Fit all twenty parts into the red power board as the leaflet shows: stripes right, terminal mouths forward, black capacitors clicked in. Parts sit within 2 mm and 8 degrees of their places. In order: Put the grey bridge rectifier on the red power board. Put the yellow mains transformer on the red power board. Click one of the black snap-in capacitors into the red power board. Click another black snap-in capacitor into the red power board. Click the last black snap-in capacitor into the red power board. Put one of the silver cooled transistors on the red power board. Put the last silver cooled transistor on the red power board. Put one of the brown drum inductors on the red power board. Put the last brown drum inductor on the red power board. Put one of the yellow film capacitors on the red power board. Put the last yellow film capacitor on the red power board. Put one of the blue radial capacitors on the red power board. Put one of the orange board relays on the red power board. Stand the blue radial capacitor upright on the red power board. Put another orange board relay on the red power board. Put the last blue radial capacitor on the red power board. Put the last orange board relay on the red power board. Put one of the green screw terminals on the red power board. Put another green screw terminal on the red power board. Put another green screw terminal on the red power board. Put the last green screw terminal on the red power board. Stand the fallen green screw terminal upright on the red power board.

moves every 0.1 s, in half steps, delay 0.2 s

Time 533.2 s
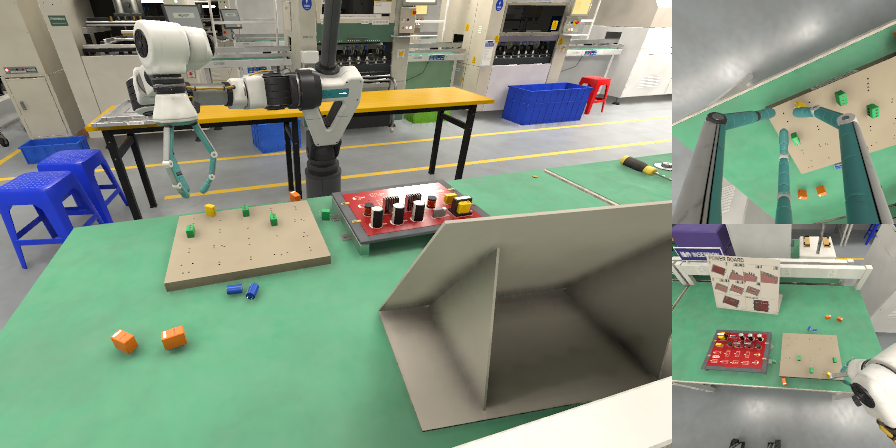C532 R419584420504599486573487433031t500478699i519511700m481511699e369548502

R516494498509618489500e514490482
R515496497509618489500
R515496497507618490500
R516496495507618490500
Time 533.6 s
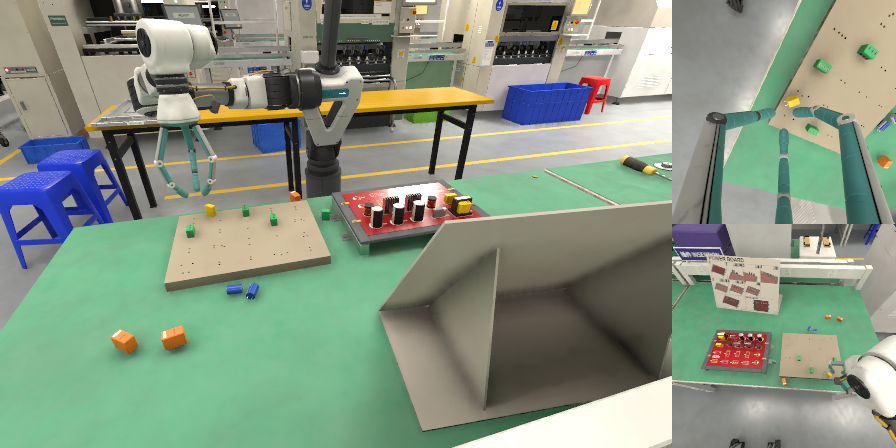C532 R421584420503599489515489402031t500478699i519511700m481511699e372548499

R516498495509620491500
R516496495507620492500
R518496497507620492500e517490480
R518498497506618495500
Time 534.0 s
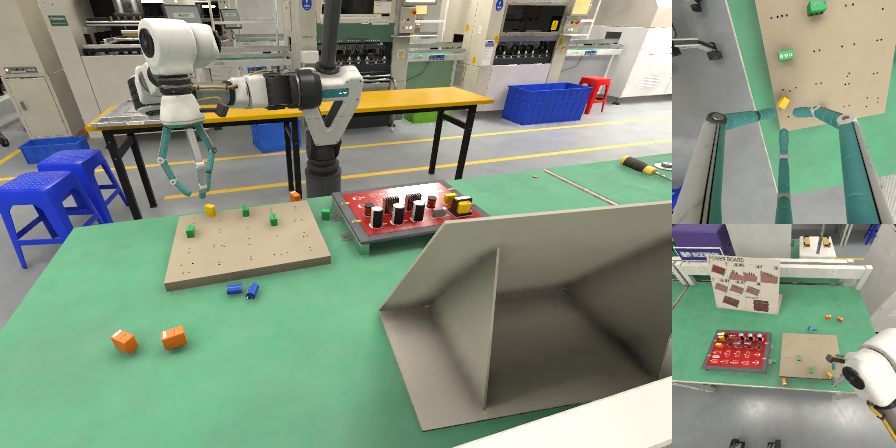C532 R423584419502600492451494413031t500478699i519511700m481511699e374546496

R518498497506618495500
R519498496506618498500
R519498496506616498500
R519500496504610499500e517492483
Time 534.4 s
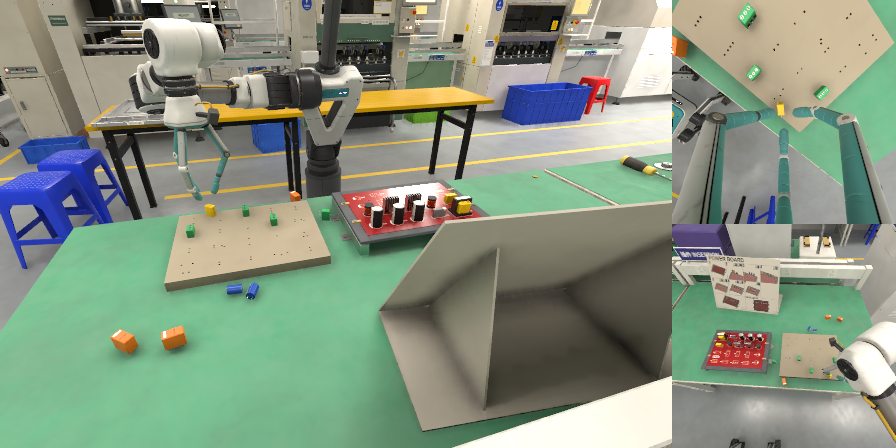C532 R426584418501600495408499461031t500478699i519511700m481511699e377545493

R519502496504600499500
R516504498503586500500
R514508499502566499500
R508516501502544499500
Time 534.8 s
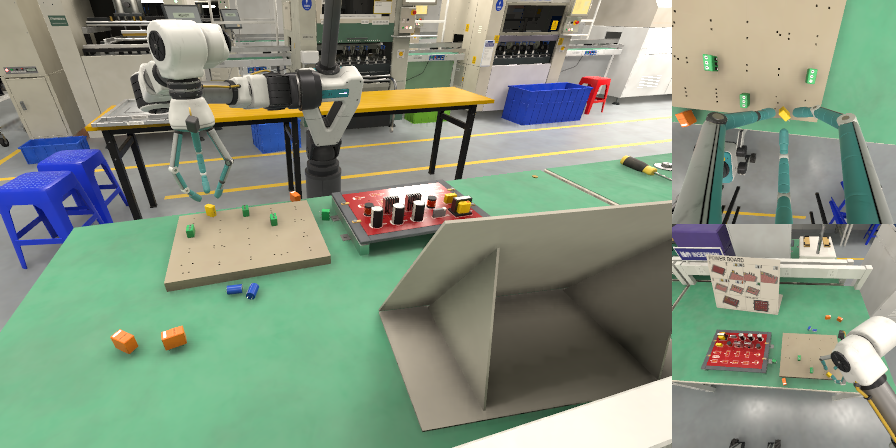C532 R428585417499600498402500520031t500478699i519511700m481511699e379544490

R504516502500526500500
R501512502500512500500
hold
hold
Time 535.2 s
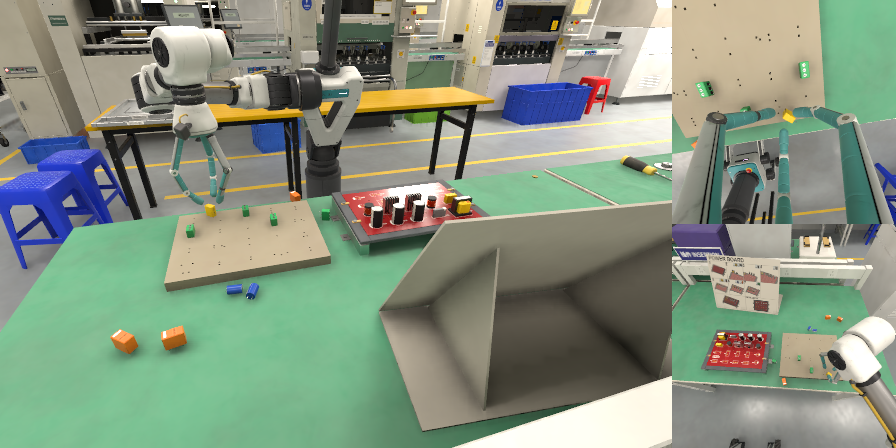C532 R429587417499600499410500544031t500478699i519511700m481511699e380544490

hold
hold
R502510503
R504522502502500499500
R504532502
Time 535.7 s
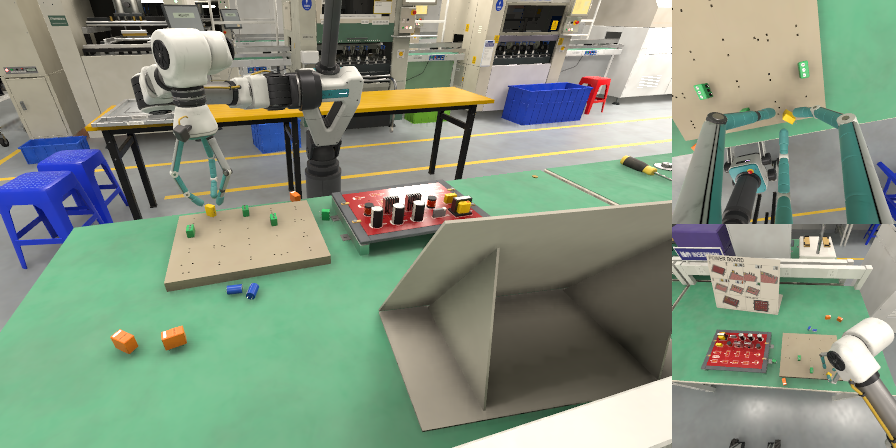C532 R429588417500600499410500545031t500478699i519511700m481511699e380544490

R504534502
R502528503
R501520504
hold
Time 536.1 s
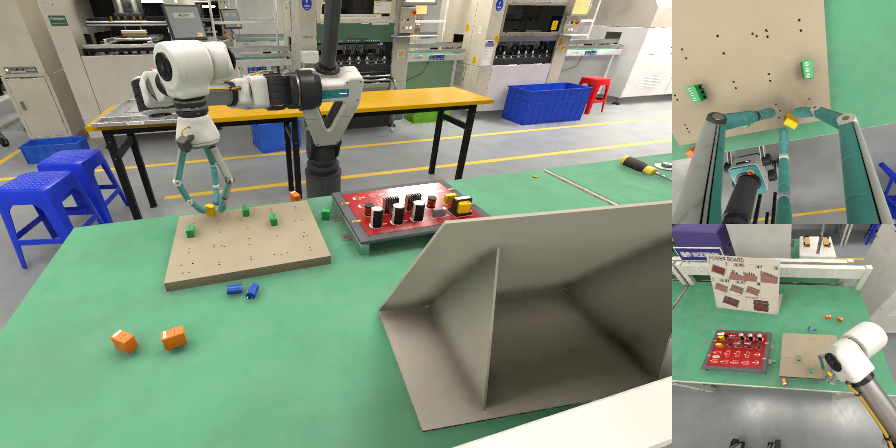C532 R430593417500600500410500545031t500478699i519511700m481511699e380546490

hold
hold
R501498502
hold
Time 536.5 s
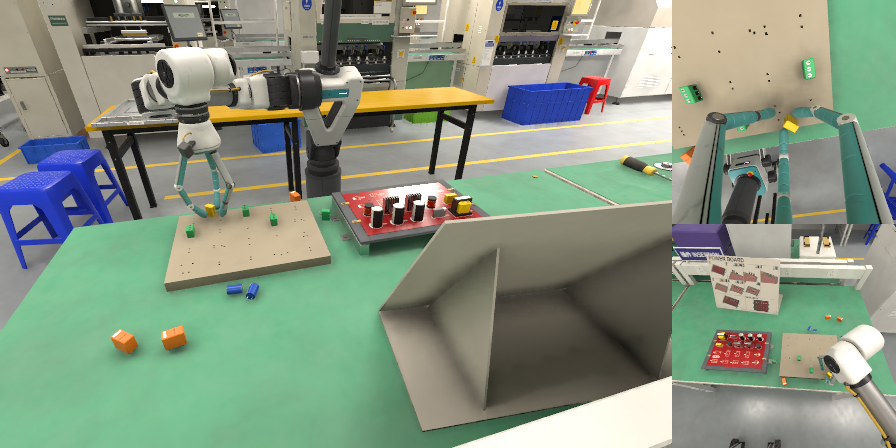C532 R430595417500600500411500545031t500478699i519511700m481511699e379547490

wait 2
Ri495497501m505497501
Ri492496499m507496499
Ri492495498m508496498
Ri491495497m509495497
Ri492495498m507496498
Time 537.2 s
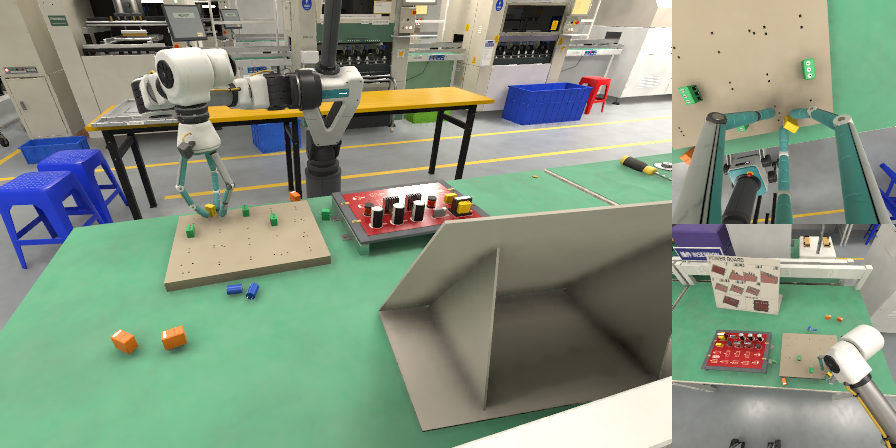C532 R430595417500600500411500545023t500478699i514508700m486508699e379547490

Rm507497499
hold
Ri494500499
hold
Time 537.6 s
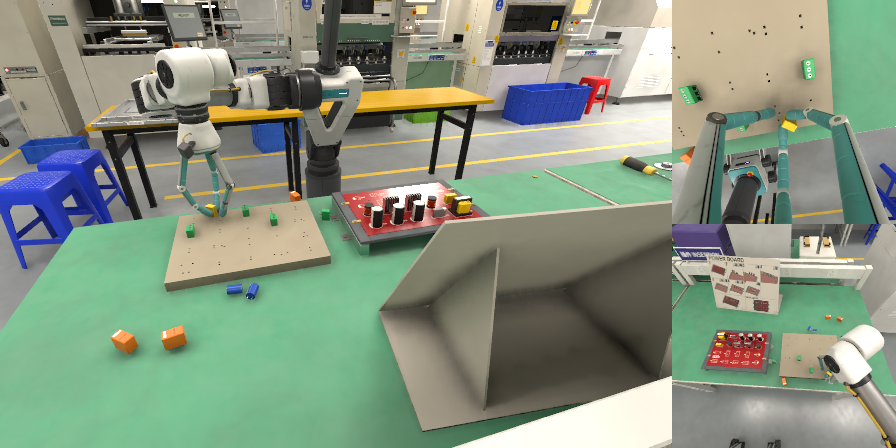C532 R430595417500600500411500545017t500478699i510504699m489505699e379547490

Ri493500498
hold
hold
R500484503498496501500
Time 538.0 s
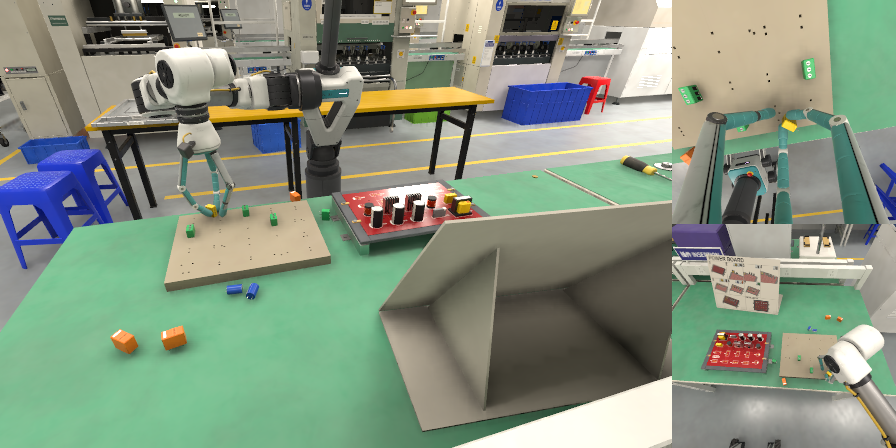C532 R430595417500600500411500545017t500478699i511504699m489505699e379547490

R498472501498488501500
R490468497500466500500
R482474493500440500500e505492496
R476482491500416500500e503494498
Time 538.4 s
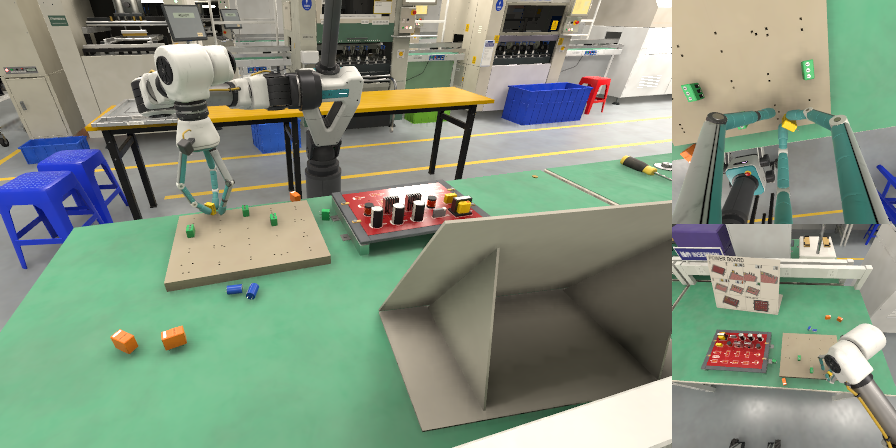C532 R429593417500600500409500541017t500478699i510504699m489505699e379547490

R473488490500400500500e502498499
R472490488500392500500e502502499
R472494488500388500500e500504500
R475494489498386501500
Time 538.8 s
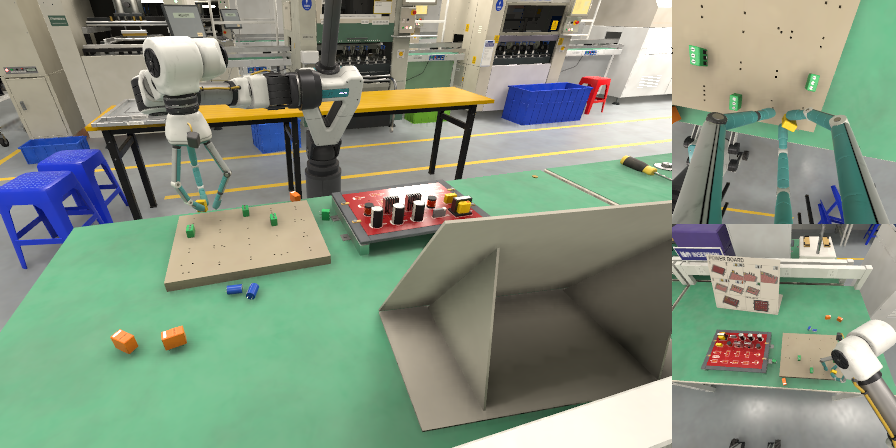C532 R426591415500600500400500497017t500478699i510504699m489505699e379545490

R476496491498386501500
R479496491498384501500
R479496491500384500500
R477496492500384500500e504502495
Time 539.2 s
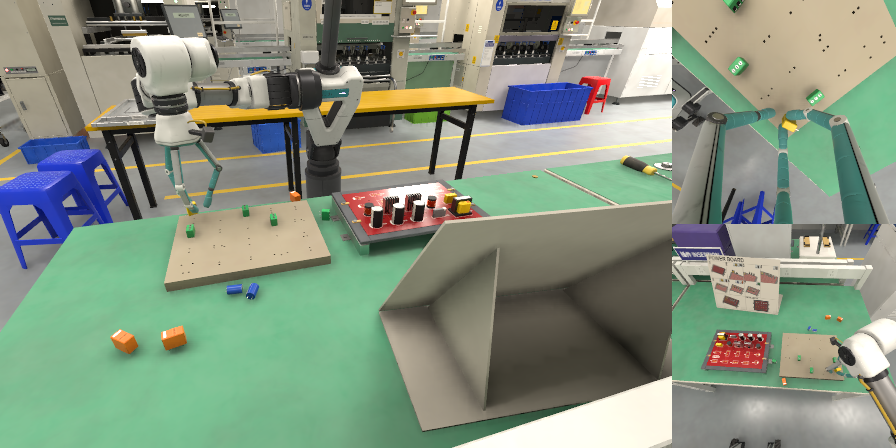C532 R421590413500600500421500439017t500478699i510504699m489505699e379546490

R480496493500384500500e502502499
R480496493500384500500e503500498
R480496493498384501500e504502495
R480498493498384501500e504502495
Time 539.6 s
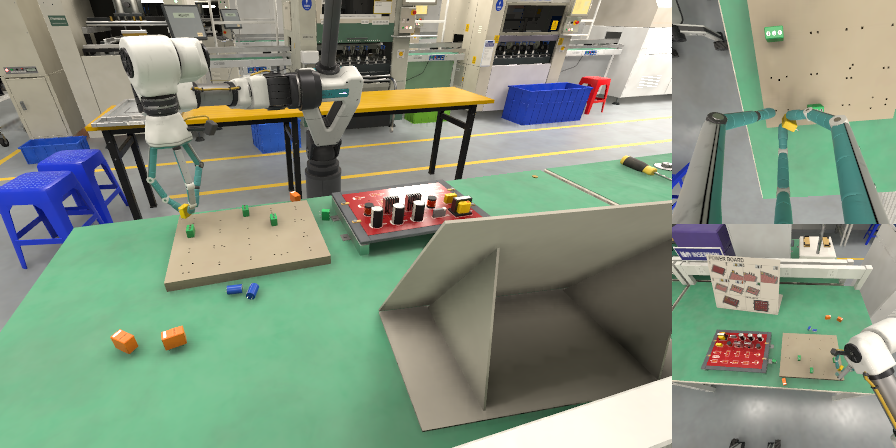C532 R418590411501600500474500403017t500478699i510504699m489505699e379546490

R480498493498386501500e504502495
R480496493500386500500e505502494
R481496494501384502500e507502492
R481496494501384502500e507502492
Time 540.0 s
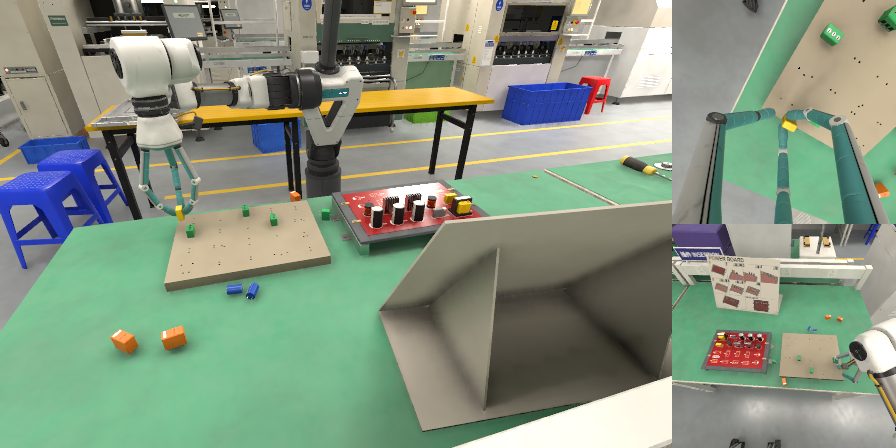C532 R414590409501600500537500407017t500478699i510504699m489505699e379546490

R482498493498384501500e504502495
R481496494498384501500
R480498493498384501500
R480498493500384500500
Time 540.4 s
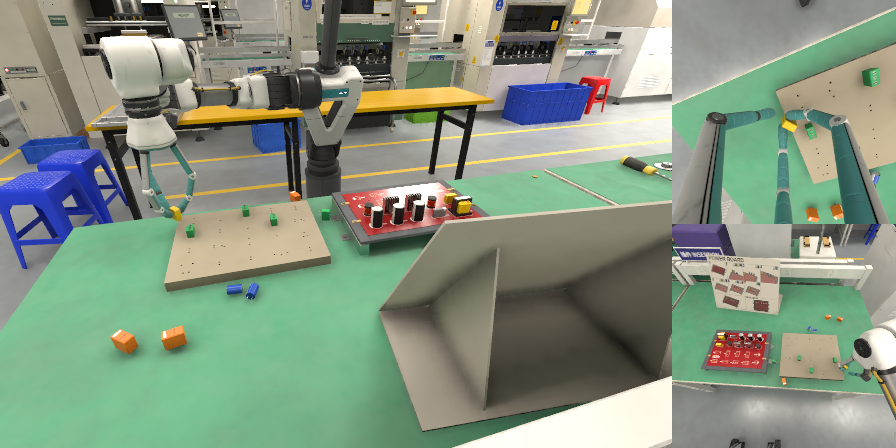C532 R411590407500600500585500448017t500478699i510504699m489505699e379546490

R480498493500384500500
R480498493500384500500
R480500493498386501500e505500494
R479502491498386501500e505498494
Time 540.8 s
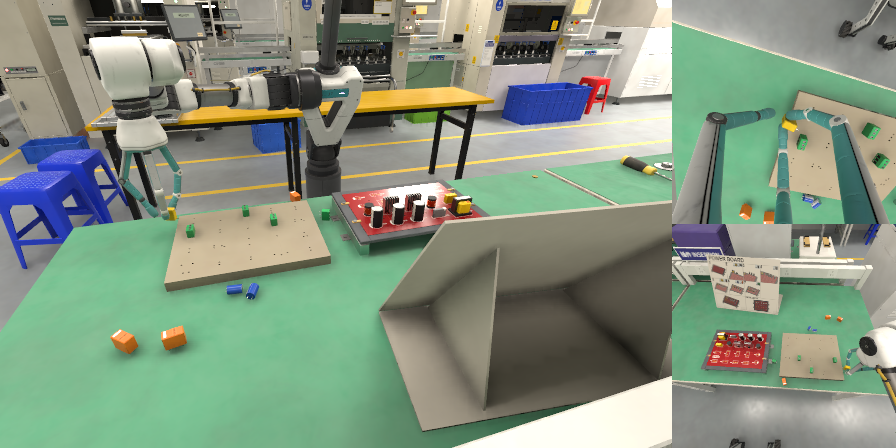C532 R408590406500600500600500509017t500478699i510504699m489505699e380547490

R476502491498386501500e505498494
R476504491498384501500e505500494
R476506491500386503500
R476506491498390501500
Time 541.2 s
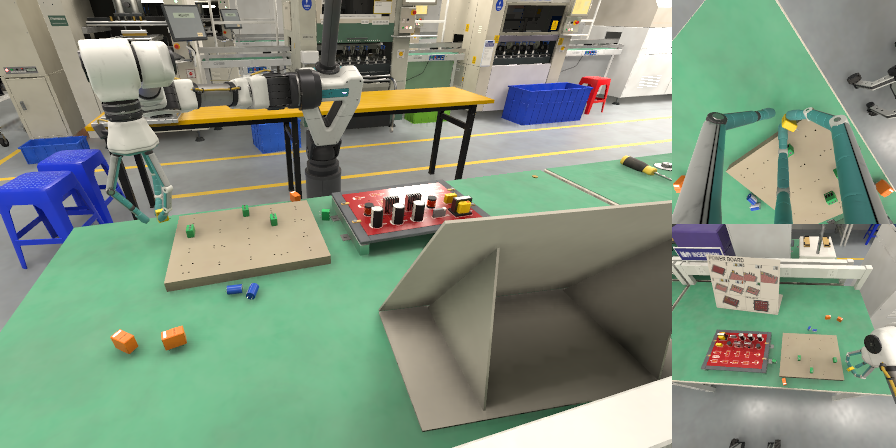C532 R404591404500600500574500567017t500478699i510504699m489505699e380547490

R477510492500398500500
R480512493500412500500
R486516495500428500500
R492518499498450501500
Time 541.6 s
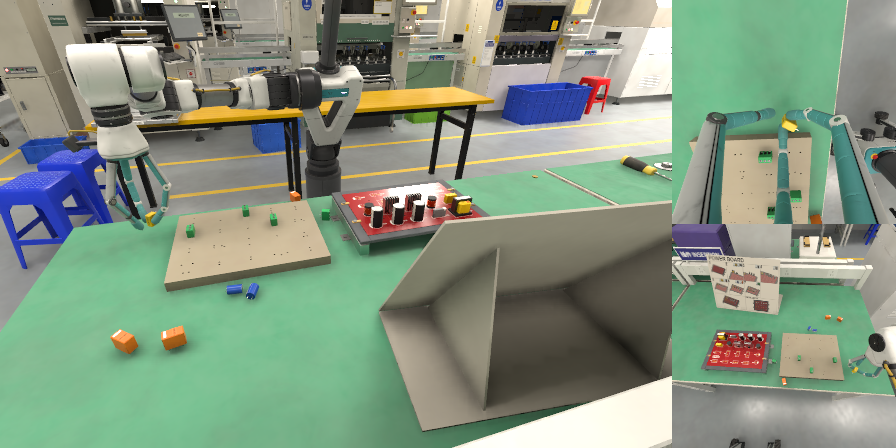C532 R399593402500600500524500597017t500478699i510504699m489505699e380547489

R496520501498468501500
R498516501
hold
hold
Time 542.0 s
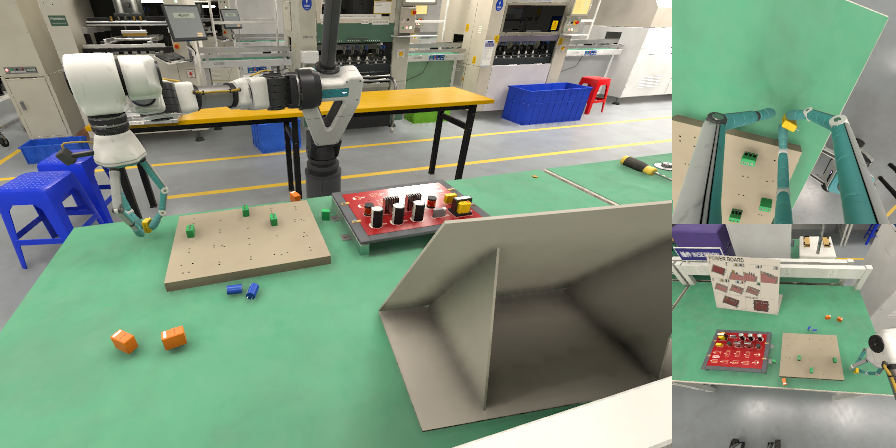C532 R398596401499600500496500600017t500478699i510504699m489505699e380549489

hold
R501496504500500500500
hold
R501498504
R502502503
R502506503
